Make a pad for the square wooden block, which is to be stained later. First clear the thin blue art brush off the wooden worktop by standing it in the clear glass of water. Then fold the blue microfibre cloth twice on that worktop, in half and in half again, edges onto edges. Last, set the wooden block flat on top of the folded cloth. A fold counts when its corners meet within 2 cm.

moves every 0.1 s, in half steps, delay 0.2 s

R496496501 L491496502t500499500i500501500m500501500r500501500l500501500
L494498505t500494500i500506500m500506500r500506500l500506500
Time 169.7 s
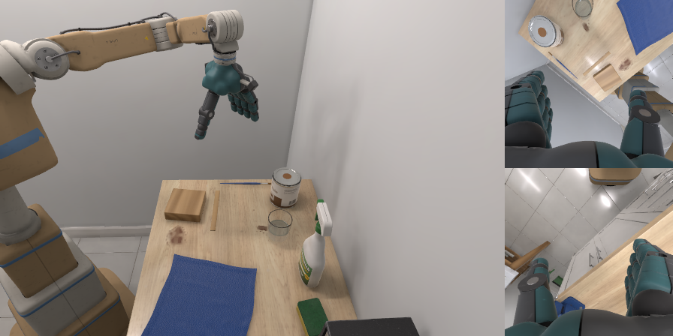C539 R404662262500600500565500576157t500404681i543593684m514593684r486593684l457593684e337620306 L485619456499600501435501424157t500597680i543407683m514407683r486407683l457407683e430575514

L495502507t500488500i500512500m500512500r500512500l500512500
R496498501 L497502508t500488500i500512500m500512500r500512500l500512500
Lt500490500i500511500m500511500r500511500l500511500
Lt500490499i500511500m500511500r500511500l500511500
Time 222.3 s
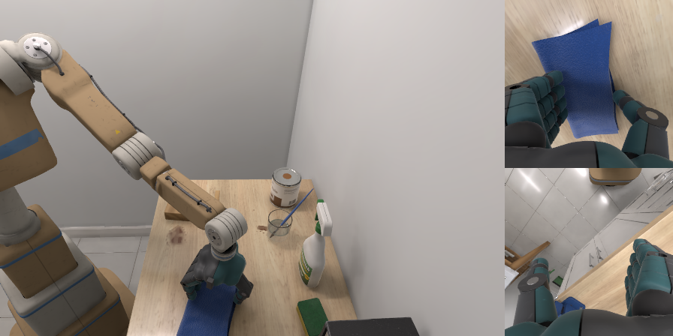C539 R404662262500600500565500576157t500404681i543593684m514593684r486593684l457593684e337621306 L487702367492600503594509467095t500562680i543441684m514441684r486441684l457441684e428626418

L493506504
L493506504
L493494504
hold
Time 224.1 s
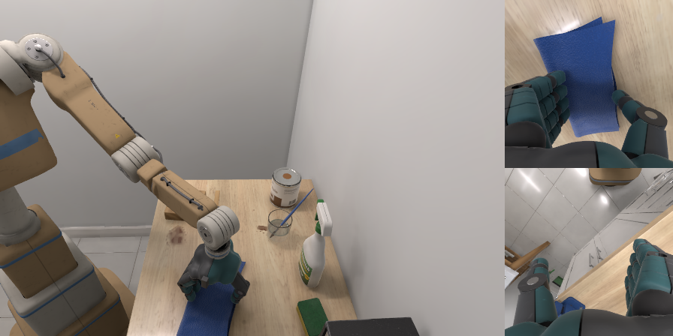C539 R403662263500600500565500576157t500404681i543593684m514593684r486593684l457593684e337621306 L486701367496600501594504467087t500560681i543447684m514447684r486447684l457447684e425632421

L497500503
R495496504 L495500504t500499500
Lt500495500i500503500m500503500r500503500l500503500
Lt500497500i500501500m500501500r500501500l500501500
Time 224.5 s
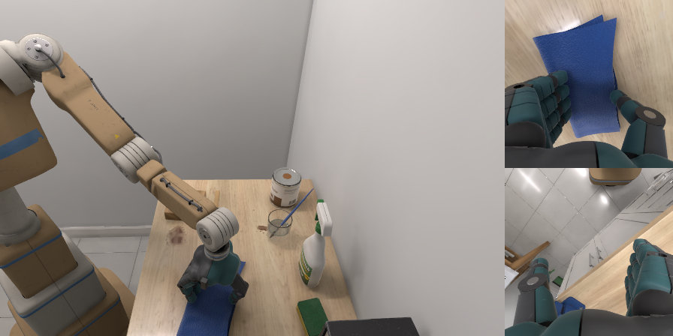C539 R404662262500600500565500576157t500404681i543593684m514593684r486593684l457593684e337621306 L485702366496600502594505468080t500556681i543450684m514450684r486450684l457450684e425631420

Lt500494500i500502500m500502500r500502500l500502500
Lt500499500i500499500m500499500r500499500l500499500
hold
L496500501
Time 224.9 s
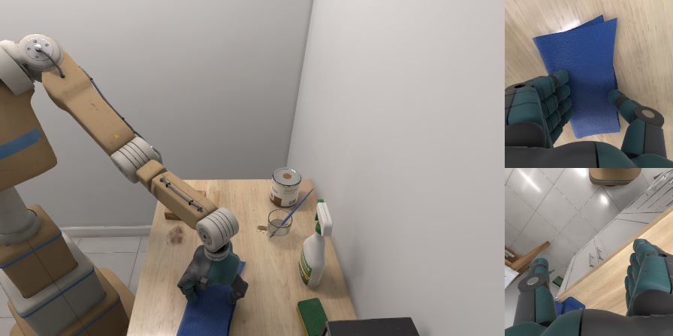C539 R403662262500600500565500576157t500404681i543593684m514593684r486593684l457593684e337621306 L485702366496600502594505467075t500552681i543452684m514452684r486452684l457452684e425632420

L496504501
L494506502
L495506504
L495508504
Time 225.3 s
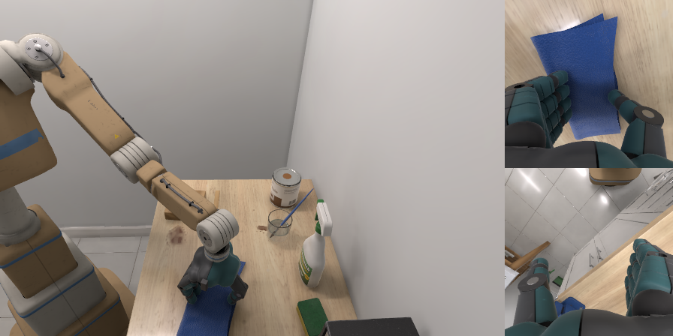C539 R403662262500600500565500576157t500404681i543593684m514593684r486593684l457593684e337621306 L485703366496600502594505468075t500552681i543451684m514451684r486451684l457451684e425631420

L495494504
hold
hold
Lt500501500
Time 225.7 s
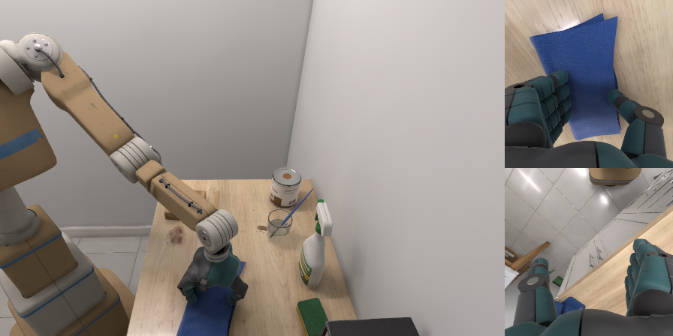C539 R403662262500600500565500576157t500404681i543593684m514593684r486593684l457593684e337621306 L485703366496600501594504467075t500552680i543451684m514451684r486451684l457451684e425631420

hold
hold
L495492504
L497488503
L498488501501502504500t500501500
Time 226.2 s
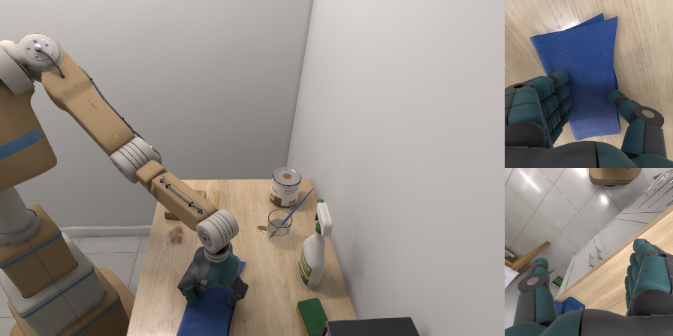C539 R403662262500600500565500576157t500404681i543593684m514593684r486593684l457593684e337621306 L485703366496600502594504467076t500552680i543451684m514451684r486451684l457451684e425632420

L502490499502502506500
hold
hold
L494494505500500500500
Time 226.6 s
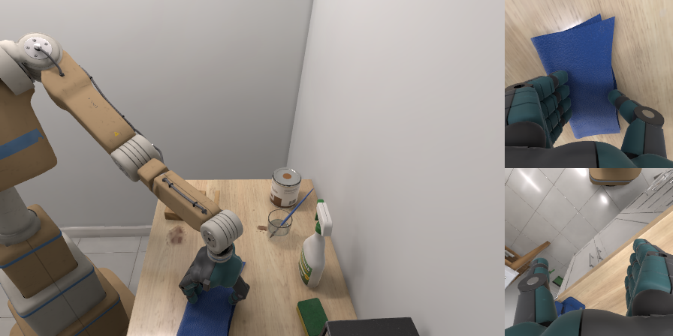C539 R403662262500600500565500576157t500404681i543593684m514593684r486593684l457593684e337621306 L486702366493600503594508467076t500552680i543451684m514451684r486451684l457451684e426628418

hold
hold
L494496502
L494500502
L494504502
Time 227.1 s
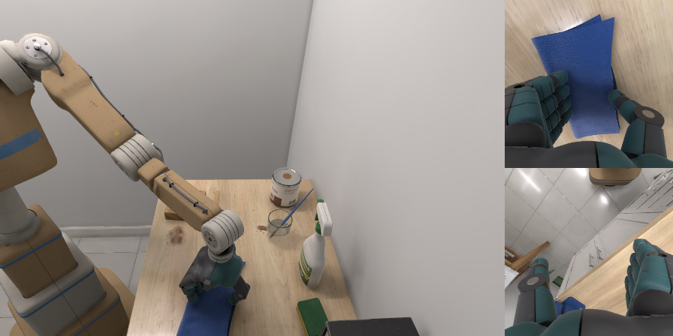C539 R403662263500600500565500576157t500404681i543593684m514593684r486593684l457593684e337621306 L486702366493600503594508467076t500553680i543451684m514451684r486451684l457451684e427627418

L495506504
L495506504t500500499
L494494505t500500499
Lt500501500
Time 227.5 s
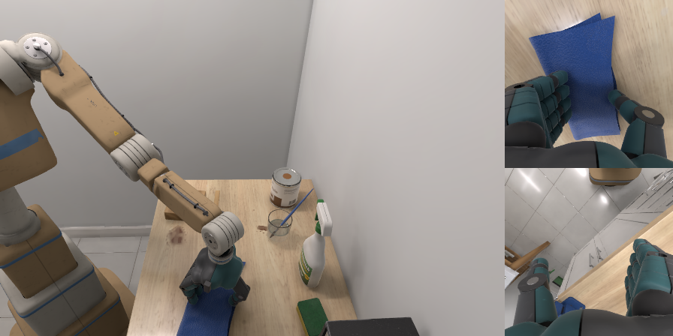C539 R403662262500600500565500576157t500404681i543593684m514593684r486593684l457593684e337621306 L486703366493600503594508467076t500552680i543451684m514451684r486451684l457451684e427627417

hold
hold
Lt500501501
hold
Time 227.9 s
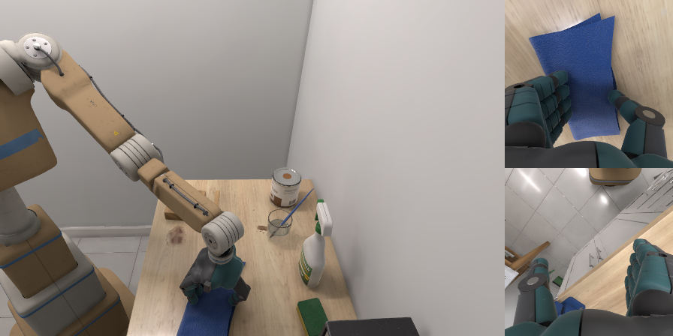C539 R404662262500600500565500576157t500404681i543593684m514593684r486593684l457593684e337621306 L486703366493600503594508467076t500552680i543451684m514451684r486451684l457451684e427627417

L493496504
L493498504499500498500
L493498504497500497500t500502500i500498500m500498500r500498500l500498500
L493498504497500497500
L491498505t500503500i500498500m500498500r500498500l500498500
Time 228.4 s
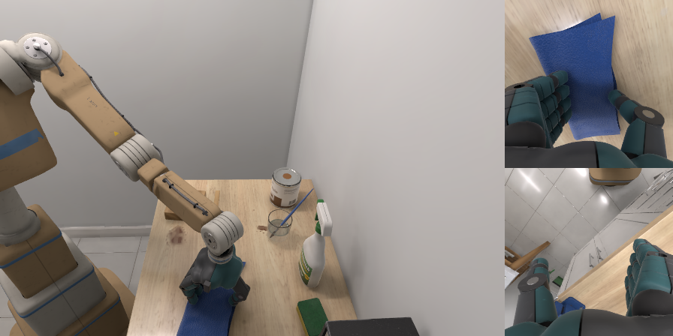C539 R403662262500600500565500576157t500404681i543593684m514593684r486593684l457593684e337621306 L486703366493600503594508467076t500553680i543451684m514451684r486451684l457451684e426628418

L490496504500498500500t500505500i500497500m500497500r500497500l500497500
L490496504i500498500m500498500r500498500l500498500
Lt500506500i500496500m500496500r500496500l500496500
L493498504i500497500m500497500r500497500l500497500
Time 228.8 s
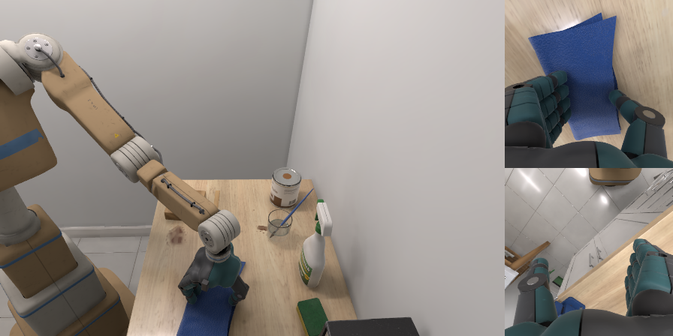C539 R403662262500600500565500576157t500404681i543593684m514593684r486593684l457593684e337621306 L486703366495600501594505467080t500555680i543449684m514449684r486449684l457449684e425631419

L493498504500498500500t500505500
hold
hold
hold
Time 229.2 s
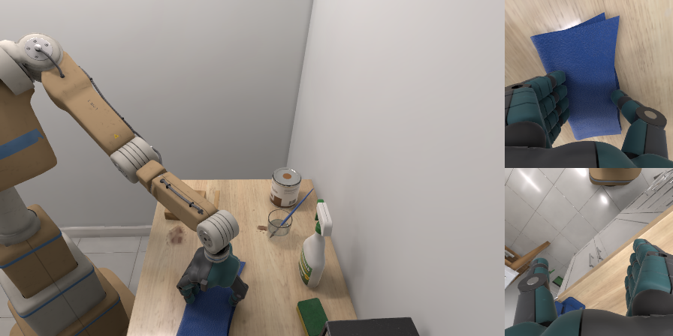C539 R403662262500600500565500576157t500404681i543593684m514593684r486593684l457593684e337621306 L485703366495600501595505468087t500558680i543446684m514446684r486446684l457446684e425631420

L494490502
L495484504t500502500
L501480507499490496500t500501500
L508478512498478489500
L509484513497474487500t500496500i500502500m500502500r500502500l500502500
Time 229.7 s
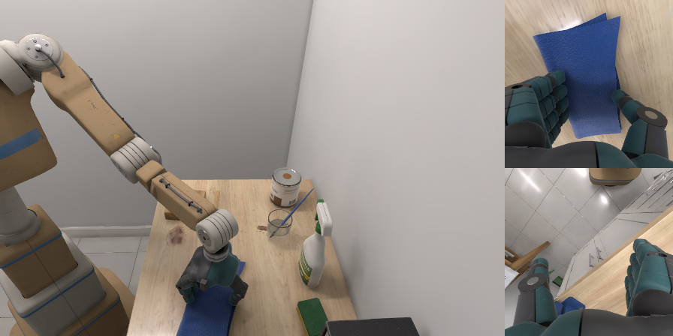C539 R403662262500600500565500576157t500404681i543593684m514593684r486593684l457593684e337621306 L485702366495600502595505468089t500560680i543446684m514446684r486446684l457446684e425632420

L508492512497476487500t500498500i500499500m500499500r500499500l500499500
L504500507498484491500t500497500i500501500m500501500r500501500l500501500
L498504504t500499500i500499500m500499500r500499500l500499500
L497502500
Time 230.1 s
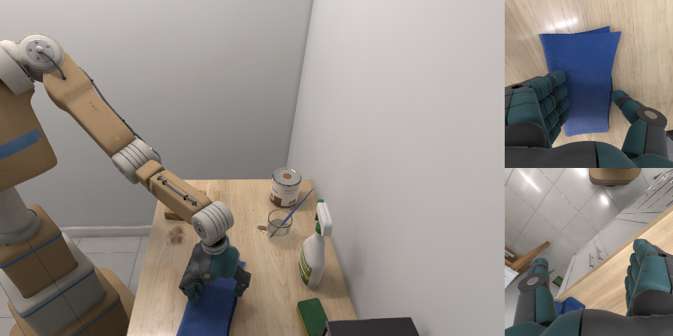C539 R403662263500600500565500576157t500404681i543593684m514593684r486593684l457593684e337621306 L487700368504600500599496485087t500559680i543446684m514446684r486446684l457446684e423637425

hold
L497496503
hold
hold
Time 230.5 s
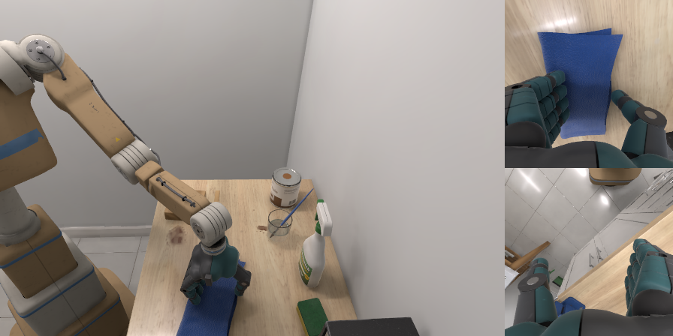C539 R403662262500600500565500576157t500404681i543593684m514593684r486593684l457593684e337621306 L488701368505600499599495488087t500558680i543446684m514446684r486446684l457446684e422637425

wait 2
L496496501
L493496501
L489496502
L486496505
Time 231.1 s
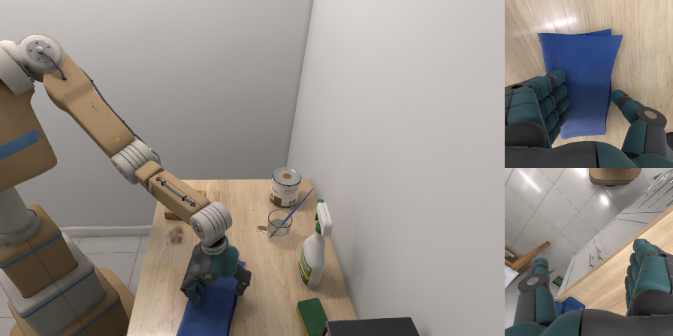C539 R403662262500600500565500576157t500404681i543593684m514593684r486593684l457593684e337621306 L488701369505600499599495487087t500558680i543445684m514445684r486445684l457445684e422637425

L486496505
L490496504
hold
hold
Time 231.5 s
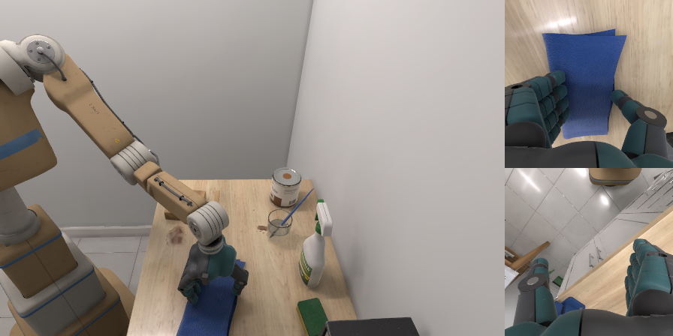C539 R403662262500600500565500576157t500404681i543593684m514593684r486593684l457593684e337621306 L486701369505600499599495487087t500558680i543445684m514445684r486445684l457445684e421639426

hold
L496500501
L496504501
L492506507
L487502509
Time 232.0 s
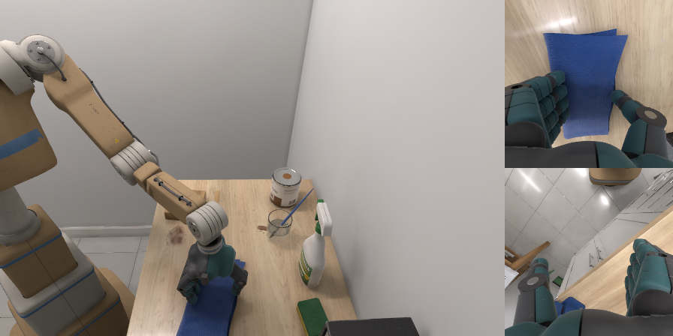C539 R403662262500600500565500576157t500404681i543593684m514593684r486593684l457593684e337621306 L485701369505600499599495487087t500558680i543445684m514445684r486445684l457445684e420639426

L481500514
L475500517
L475500517
L478500517
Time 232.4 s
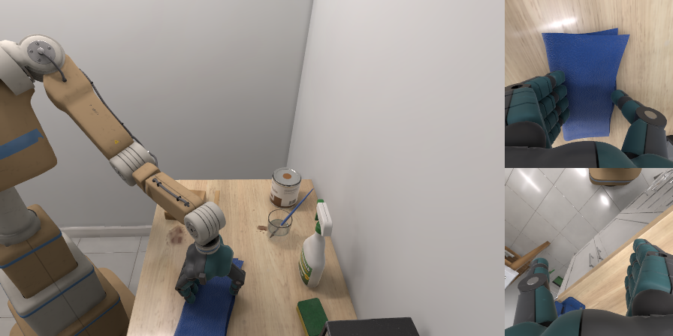C539 R403662262500600500565500576157t500404681i543593684m514593684r486593684l457593684e337621306 L483703370505600499599495487087t500558680i543445684m514445684r486445684l457445684e419642428

L486500512
hold
hold
L497488503
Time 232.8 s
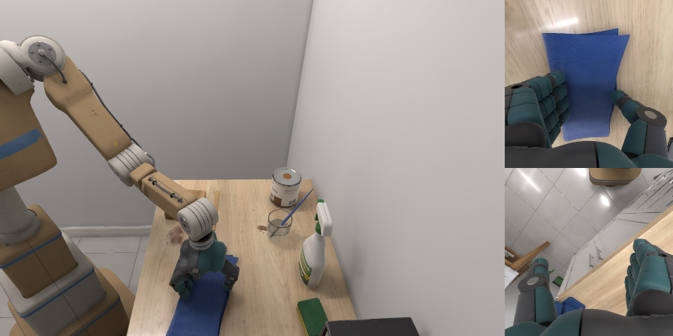C539 R403662262500600500565500576157t500404681i543593684m514593684r486593684l457593684e337621306 L479703373505600499599495488087t500558680i543445684m514445684r486445684l457445684e416645431

L497478503t500497500i500503500m500503500r500503500l500503500
L502472499501502502500t500492500i500508500m500508500r500508500l500508500
L507474496501502504500t500488500i500512500m500512500r500512500l500512500
L512482492502502509500t500488500i500512500m500512500r500512500l500512500
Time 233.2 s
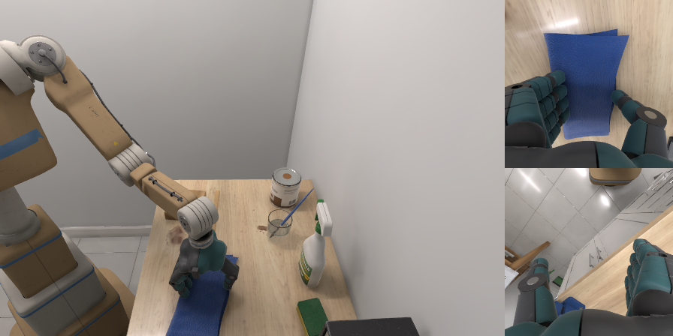C539 R404662262500600500565500576157t500404681i543593684m514593684r486593684l457593684e337621306 L479701373505600499599495487087t500558680i543446684m514446684r486446684l457446684e416645431

L516492491502502511500t500488500i500512500m500512500r500512500l500512500
L519494488502502511500t500488500i500512500m500512500r500512500l500512500
L518494490502502511500t500488500i500512500m500512500r500512500l500512500
L518494490502504511500t500488500i500511500m500511500r500511500l500511500
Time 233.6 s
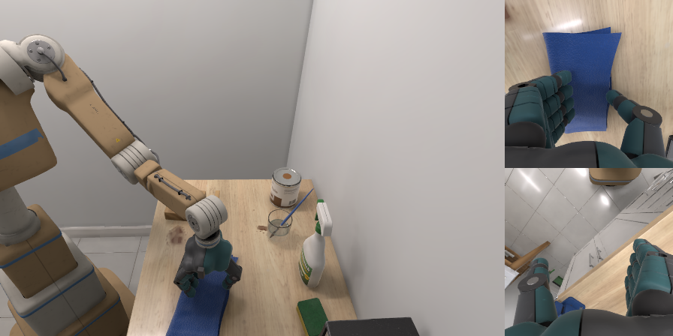C539 R403662262500600500565500576157t500404681i543593684m514593684r486593684l457593684e337621306 L482698371499600501599501486062t500547681i543459684m514459684r486459684l457459684e422639427

L515496492501504510500t500489500i500505500m500505500r500505500l500505500
L507502496501502507500t500494500i500504500m500504500r500504500l500504500
L500510500500500503500t500499500i500501500m500501500r500501500l500501500
L494508502t500492498i500505499m500505499r500505499l500505499
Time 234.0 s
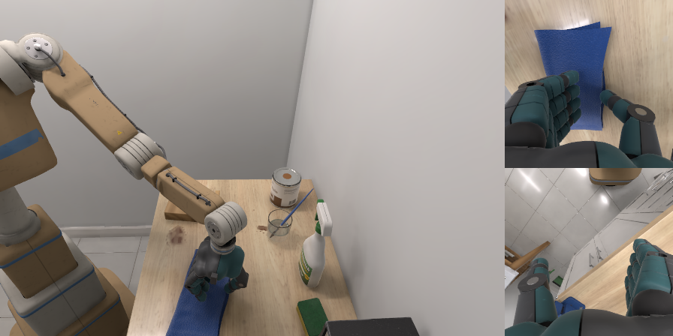C539 R404662262500600500565500576157t500404681i543593684m514593684r486593684l457593684e337621306 L487698369489599503598511484037t500534681i543472684m514472684r486472684l457472684e428627420

L493500504t500497500i500501500m500501500r500501500l500501500
Lt500495498i500502499m500502499r500502499l500502499
Lt500500501i500499500m500499500r500499500l500499500
Lt500501500
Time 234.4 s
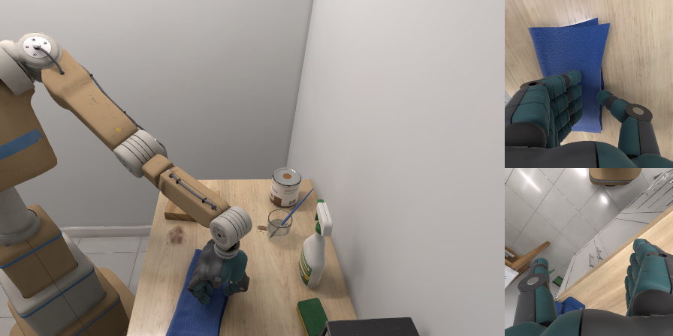C539 R403662262500600500565500576157t500404681i543593684m514593684r486593684l457593684e337621306 L487701368488599503598513483028t500529680i543475683m514475683r486475683l457475683e429624418

hold
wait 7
L491494505
hold
hold
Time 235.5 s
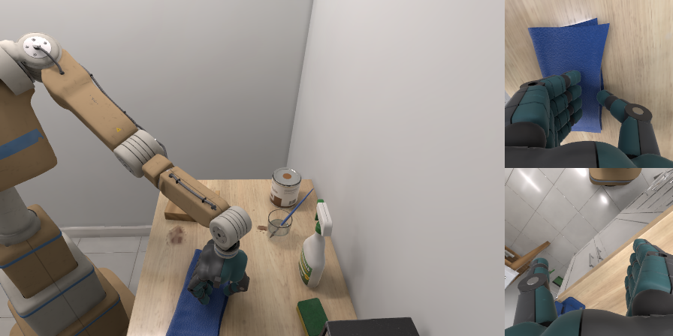C539 R403662262500600500565500576157t500404681i543593684m514593684r486593684l457593684e337621306 L488701368488599503598512484029t500530680i543475683m514475683r486475683l457475683e429624418

hold
hold
L493498504
L493504504
L493506504
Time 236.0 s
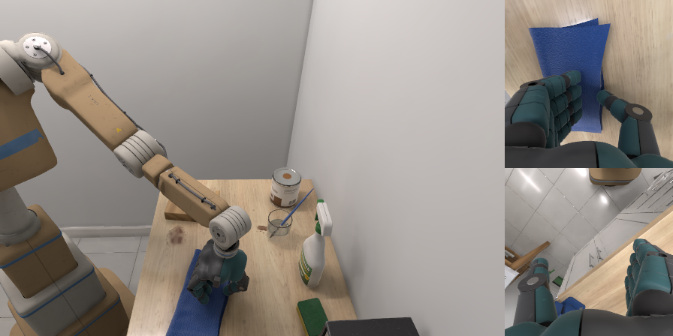C539 R403662262500600500565500576157t500404681i543593684m514593684r486593684l457593684e337621306 L487701368488599503598512484029t500530680i543475683m514475683r486475683l457475683e429624418

L493504504
L491504505
L491506505
L491508505
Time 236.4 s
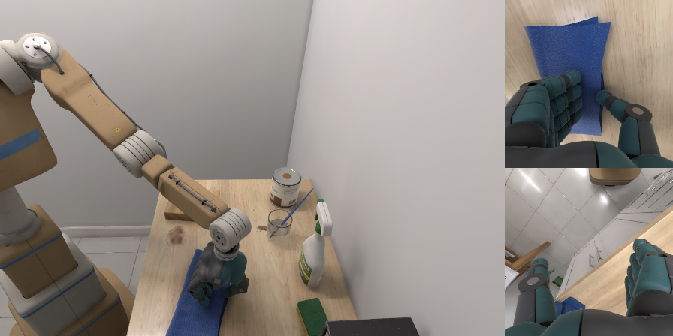C539 R403662262500600500565500576157t500404681i543593684m514593684r486593684l457593684e337621306 L487703368488599503598512483029t500530680i543475683m514475683r486475683l457475683e429624417

L491492505
Lt500501501
hold
Lt500501501
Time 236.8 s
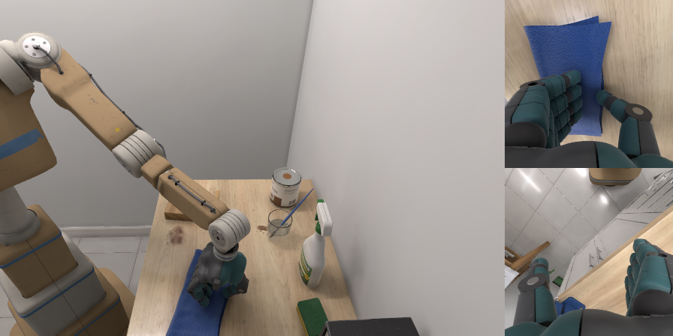C539 R403662262500600500565500576157t500404681i543593684m514593684r486593684l457593684e337621306 L487703368489599503598512483029t500529680i543474683m514474683r486474683l457474683e429624417

hold
hold
L492496507t500501501
L491498505498500494500
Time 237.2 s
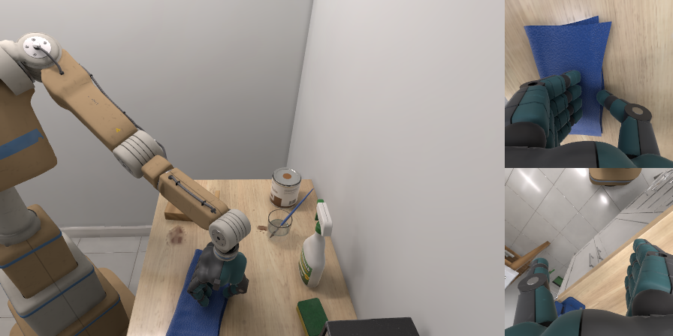C539 R403662262500600500565500576157t500404681i543593684m514593684r486593684l457593684e337621306 L487703368488599503598512483029t500529680i543474683m514474683r486474683l457474683e429624417

L491498505496500490500t500503500i500497500m500497500r500497500l500497500
R495496504 L488498505499500493500t500503500
L488498505t500505500i500496500m500496500r500496500l500496500
Lt500505500
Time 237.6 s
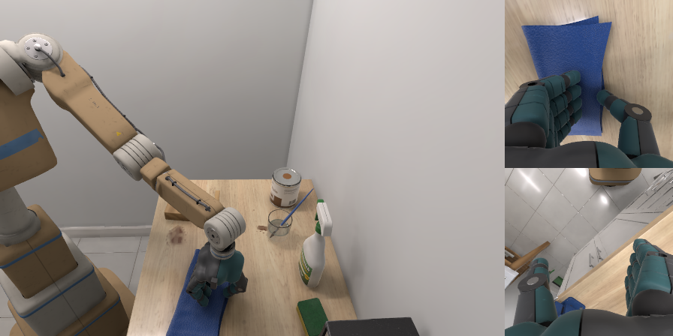C539 R403662262500600500565500576157t500404681i543593684m514593684r486593684l457593684e337621306 L487703368493600501598507483031t500530681i543473683m514473683r486473683l457473683e427629420

L490498504t500506500i500496500m500496500r500496500l500496500
L490496504t500506500i500496500
L490496504t500506500
Li500499500
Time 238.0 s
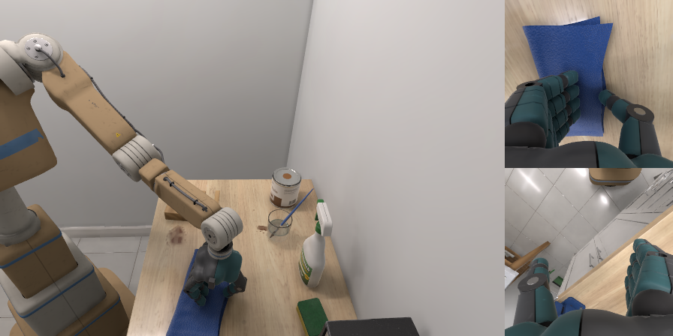C539 R403662262500600500565500576157t500404681i543593684m514593684r486593684l457593684e337621306 L486704369493600502598507483039t500534680i543469683m514469683r486469683l457469683e426631421

hold
Lt500503500
Lt500498500
L497498503499500498500t500493499i500502500m500502500r500502500l500502500
L494500502499500496500t500490498i500503500m500503500r500503500l500503500
L493500504498500494500t500491498
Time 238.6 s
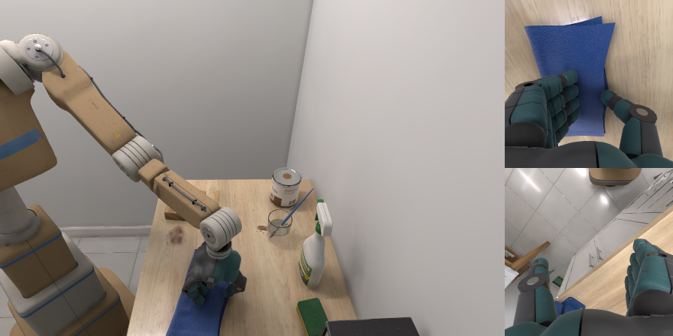C539 R403662263500600500565500576157t500404681i543593684m514593684r486593684l457593684e337621306 L485704369493600502598507483044t500537680i543468683m514468683r486468683l457468683e426631421

L491498502499500496500t500497499i500501500m500501500r500501500l500501500
L491498502t500505501i500496500m500496500r500496500l500496500
L491496502t500510501i500493500m500493500r500493500l500493500
L493496504i500492500m500492500r500492500l500492500
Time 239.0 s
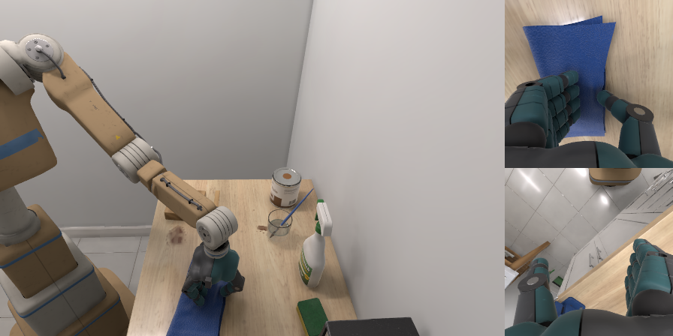C539 R403662263500600500565500576157t500404681i543593684m514593684r486593684l457593684e337621306 L485704369496600501599504483033t500530679i543471683m514471683r486471683l457471683e424634423

L493496504t500509501i500494500m500494500r500494500l500494500
Lt500507502i500496501m500496501r500496501l500496501
Lt500504501i500497501m500497501r500497501l500497501
Lt500501501
